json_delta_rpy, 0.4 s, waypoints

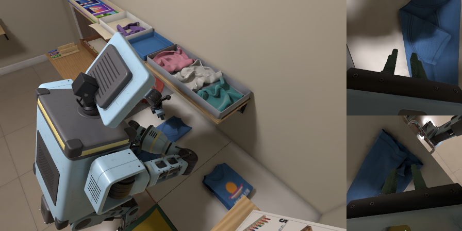R 245 -3 827, 0 0 -100, -85 53 0, 32. L 514 101 851, 25 0 -97, -33 -94 -9, 30. Base. Camera 1 -578 1831, 44 49 -75, 77 -64 3

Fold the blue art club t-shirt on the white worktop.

{"right": {"position": {"x": -3.0, "y": 1.5, "z": -2.0}, "rotation": {"roll": 0.0, "pitch": 0.0, "yaw": -11.9}}, "left": {"position": {"x": 0.1, "y": 0.0, "z": 0.0}}, "base": {"forward": 0.0, "left": 0.1, "turn_left": 0.0}}
